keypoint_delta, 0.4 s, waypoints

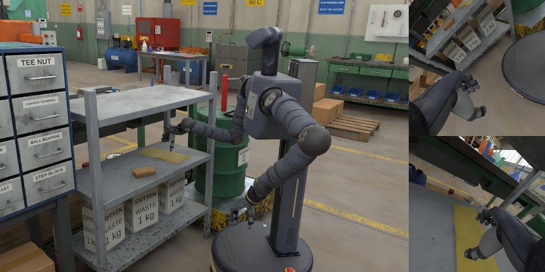R -189 660 1823, -26 96 14, -53 -26 81, 77, tips 15 1 125, 21 93 126, 4 93 125, -13 94 122, -28 94 107. L 185 763 1197, 7 99 -7, 74 -10 -66, 44, tips 15 -17 124, 21 -76 125, 4 -76 125, -12 -77 122, -28 -79 109. Camera 1375, 1 31 95, 100 -4 0

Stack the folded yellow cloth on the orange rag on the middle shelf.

R577499438492507520472472524t500493500i500506500m500507500r500507500l500506498 L500500500497501503503500497t500500500l500500500
